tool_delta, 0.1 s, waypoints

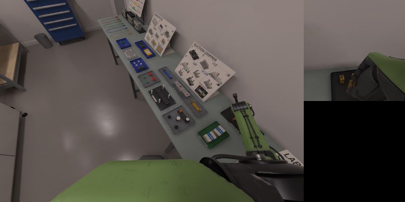R 593 691 348, 7 94 35, 99 -4 -10, 6, tips 15 31 124, 17 59 126, 7 44 69, -10 41 60. Base. Head -1 58. Camera 781, 0 85 53, 100 0 0

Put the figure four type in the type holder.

R569560397483511543494t502515495i501485495m500500494r500501496 B500500501
